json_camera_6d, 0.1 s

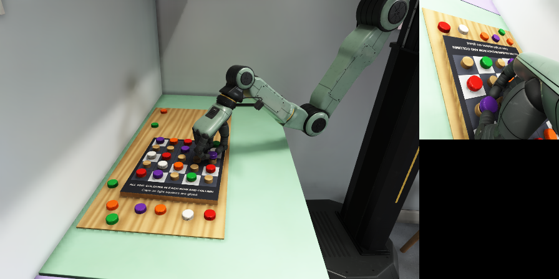R 7 54 902, -1 88 48, -79 29 -54, 13, tips 22 34 129, 23 78 131, 8 53 80, -13 50 71. Base. Camera 527, 1 -88 -48
{"arm": {"position": [0.007, 0.054, 0.902], "rotation": [0.619, 0.384, -0.686, -0.786, 0.293, -0.545], "gripper": 0.013, "thumb": [0.022, 0.034, 0.129], "index": [0.023, 0.078, 0.131], "middle": [0.008, 0.053, 0.080], "ring": [-0.013, 0.050, 0.071]}, "base": [0.000, 0.000, 0.000]}

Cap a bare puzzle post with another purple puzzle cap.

{"arm": {"position": [0.007, 0.055, 0.902], "rotation": [0.612, 0.387, -0.690, -0.791, 0.290, -0.539], "gripper": 0.000, "thumb": [0.022, 0.035, 0.128], "index": [0.023, 0.074, 0.130], "middle": [0.008, 0.053, 0.080], "ring": [-0.013, 0.050, 0.071]}, "base": [0.000, 0.000, 0.000]}
